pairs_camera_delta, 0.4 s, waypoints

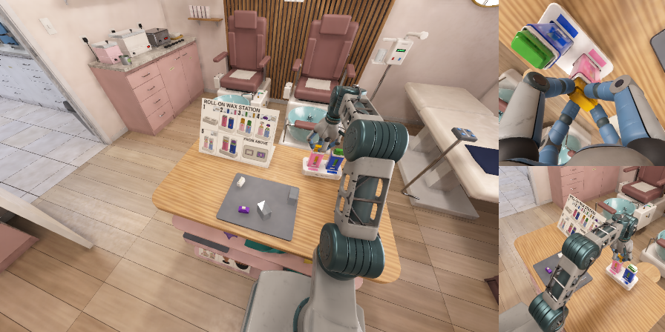R 333 -91 818, 3 57 82, -98 -16 14, 39, tips 0 -27 157, 18 0 155, 0 31 158, -16 0 154. Base. Camera 1565, 0 -67 -74

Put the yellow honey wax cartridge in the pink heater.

position x=+0 y=+3 z=+3 rotation rx=-0.5 ry=+0.0 rz=+0.0 grip=-15 thumb thumb_x=+0 thumb_y=+33 thumb_z=-19 index index_x=-33 index_y=+2 index_z=-24 middle middle_x=+2 middle_y=-50 middle_z=-37 ring ring_x=+27 ring_y=+2 ring_z=-16 | base forward=+0 left=+0 turn_left=+0.0
